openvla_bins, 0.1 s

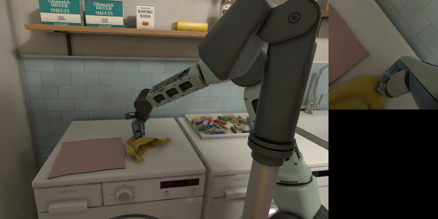R -130 131 961, 2 98 22, -44 -19 88, 0, tips 13 33 104, 18 40 105, 3 41 106, -10 38 102, -23 40 92. Camera 1294, 3 -95 -31

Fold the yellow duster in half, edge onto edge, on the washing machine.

128 128 128 128 128 128 0 128 128 128 128 128 128 128 128 128 128 128 128 128 128 128
